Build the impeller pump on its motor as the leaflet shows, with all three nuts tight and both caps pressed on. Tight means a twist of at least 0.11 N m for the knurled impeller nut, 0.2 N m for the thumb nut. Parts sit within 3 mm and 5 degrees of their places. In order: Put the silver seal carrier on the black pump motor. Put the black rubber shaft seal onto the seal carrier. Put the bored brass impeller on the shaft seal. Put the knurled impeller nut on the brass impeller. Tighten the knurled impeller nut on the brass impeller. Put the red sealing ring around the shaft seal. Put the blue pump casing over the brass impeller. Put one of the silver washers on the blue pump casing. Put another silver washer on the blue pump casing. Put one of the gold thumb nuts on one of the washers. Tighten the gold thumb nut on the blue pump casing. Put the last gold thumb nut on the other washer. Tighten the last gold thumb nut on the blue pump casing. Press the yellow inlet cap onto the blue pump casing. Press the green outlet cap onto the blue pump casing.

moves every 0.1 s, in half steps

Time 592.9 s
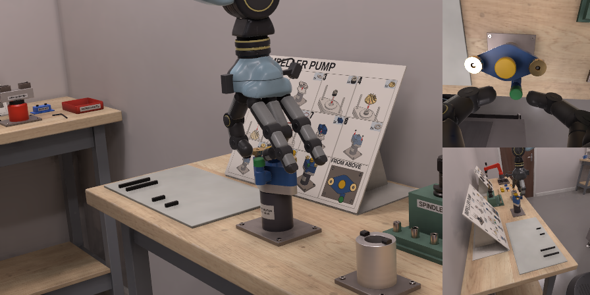C514 R510582561500600500554500416040t500461662i530625657m500525660r470624657e405473536

R498498498t500515495
Rt500509497
hold
hold
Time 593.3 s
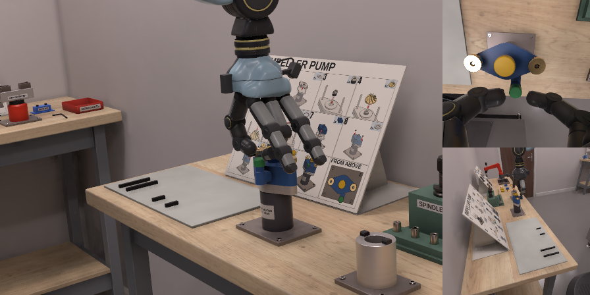C514 R510582561500600500553500415029t500473658i530625657m500525660r470624657e404472535

R500500502
R500502502m500499500
R500508502t500500499
R500512500t500502498i500497503m500494498r500497503
R500514500t500500499i500501500m500499500r500501500
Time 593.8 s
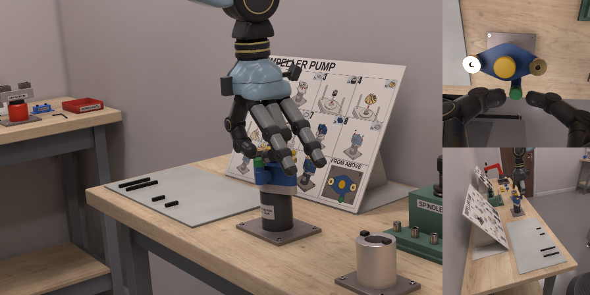C514 R510584561500600500553500415026t500474658i530624657m500523660r470624657e405473535

R500514500t500501500
R500512500i500501499m500502501r500501499
R500508500
hold
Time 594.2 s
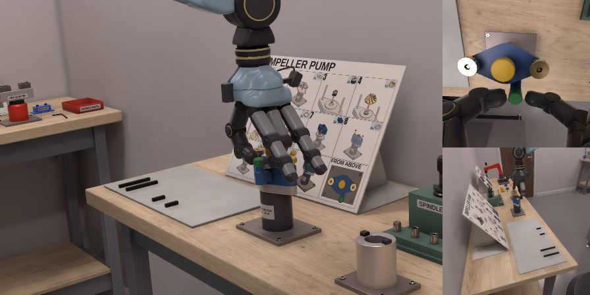C514 R510586561500600500553500415025t500474658i530624658m500523660r470624657e405475535

hold
hold
Rt500504500m500497500
Rt500501500i500501499m500498500
Rt500503499i500499501m500495498r500497503
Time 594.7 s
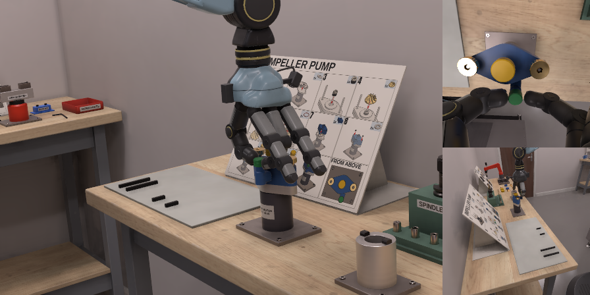C514 R510586561500600500553500415022t500476658i530623659m500521660r470624657e405475535

Rt500502500i500501498m500498500r500501500
Rt500501500i500502498m500499500r500500499
Rt500502499i500499500m500496499r500498501
Rt500504498i500497503m500492497r500494505
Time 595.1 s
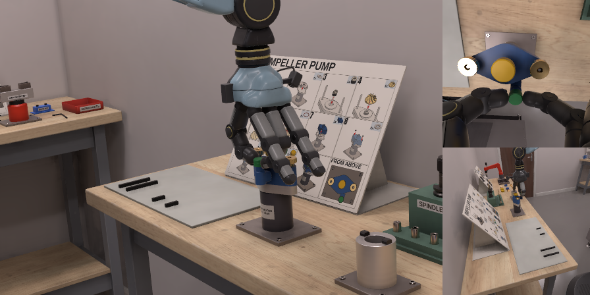C514 R510586561500600500553500415018t500477657i530619662m500518659r470619662e405475535

Rt500505497i500493505m500492496r500493506
Rt500506498i500493505m500492497r500494505
Ri500493505m500493497r500495504
Rt500504499i500492505m500494498r500495503
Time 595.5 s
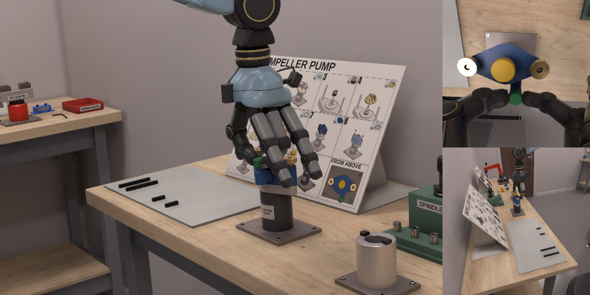C514 R510586561500600500553500415016t500478657i530611668m500517659r470611668e405475535

Ri500492505m500495498r500497502
Rt500502499i500493504m500496499r500498501
Rm500498499r500498501
R500498500t500501500i500500499r500501499
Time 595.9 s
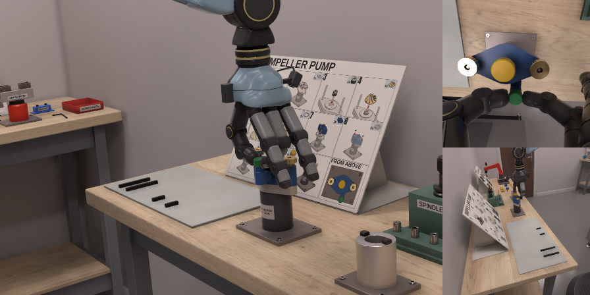C514 R510586561500600500553500415017t500478657i530603673m500518660r470607670e405475535

R500496500i500505497m500499500
Rt500501500i500508495r500504497
R498498500i500509495r500505497
Ri500507495m500499499r500505496
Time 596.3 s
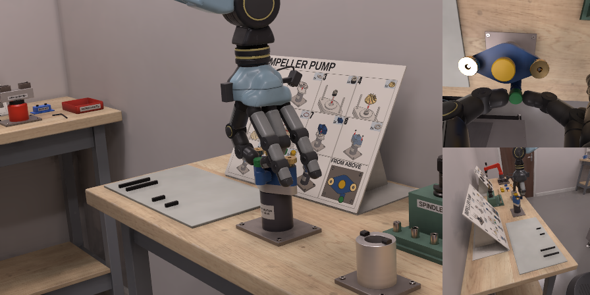C514 R509586561500600500553500415018t500478658i530612667m500519660r470613667e405474535

Rt500501499i500506496r500505496
Ri500505496r500506495
Rr500509493
Ri500500499m500499500r500504497
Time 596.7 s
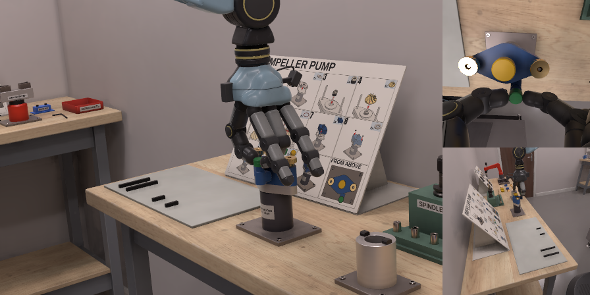C514 R509586561500600500553500415018t500478658i530617663m500519660r470618663e405474535

Rt500500501i500498502m500500501r500496503
Rt500499500m500501500
Rr500496503
Rt500498500m500501500
Rm500502500
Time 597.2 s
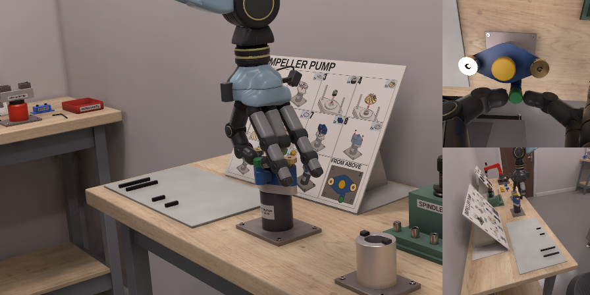C514 R509586561500600500553500415021t500476658i530615665m500520660r470612667e405474535

Rt500497500i500501499m500503500r500501500
Rt500499500i500505496r500506495
Rr500509493
Ri500509492r500509492
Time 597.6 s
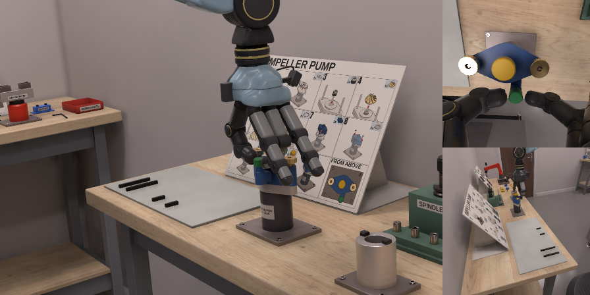C514 R509586561500600500553500415025t500475658i530619662m500523661r470617664e405474535

Ri500505496r500509493
Ri500505496r500505496
Ri500504496r500505496
Rr500503497
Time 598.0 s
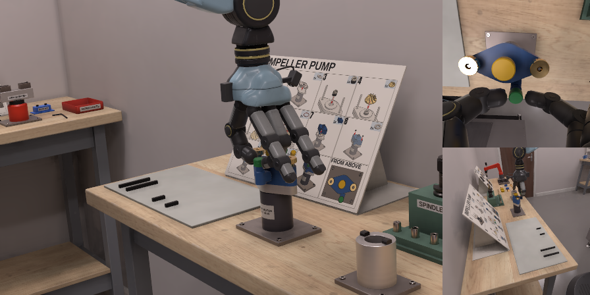C514 R509586561500600500553500415025t500475658i530622659m500523661r470623658e405474535

Ri500503497
R500496502i500505496r500503498
R500488502r500504496
R500482502i500502498r500502498
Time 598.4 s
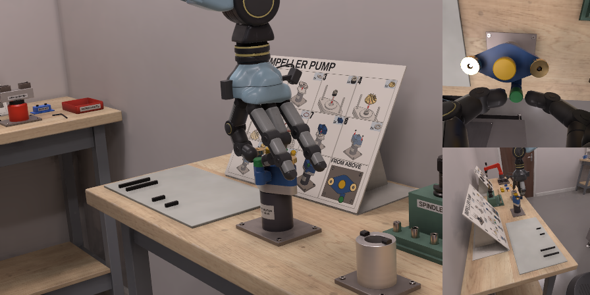C514 R510584561500600500553500415025t500475658i530625657m500523661r470624657e405474535

R500480500r500501499
R498484500
R498488500
hold
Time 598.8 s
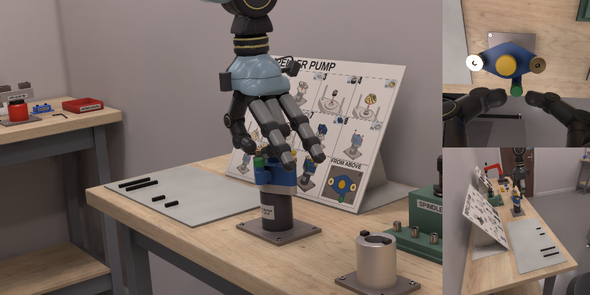C514 R509581561500600500553500415025t500475658i530625657m500523661r470625657e404472535

R500496500
hold
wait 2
Rt500504500m500496500
Rt500505500m500494500
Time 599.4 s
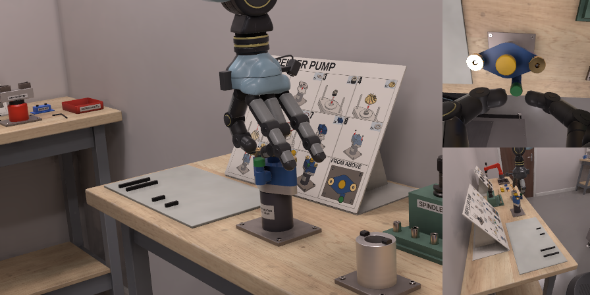C514 R509581561500600500553500415023t500475658i530625657m500522660r470625657e404472535

R500500500t500505500
Rt500504500m500494500
Rt500503500m500494500
Rt500503500m500494500
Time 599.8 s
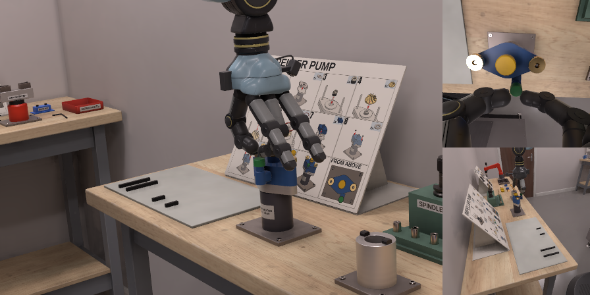C514 R509581561500600500553500415011t500480658i530625657m500515661r470625657e404472536

Rt500504499m500494499
Rt500504499m500494499
Rt500505500
Rt500504500m500497500
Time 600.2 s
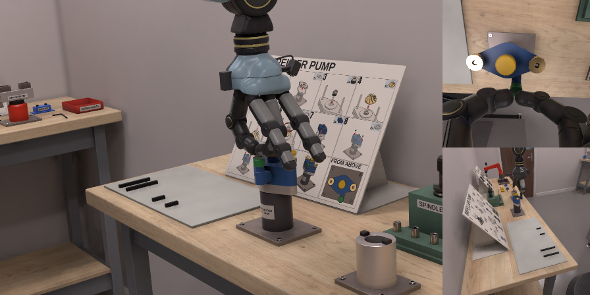C514 R509581561500600500553500415000t500485658i530625657m500508660r470625657e404472536

Rt500505500
Rt500505499
Rt500501499m500497499
Rt500506496i500495504m500489494r500495504
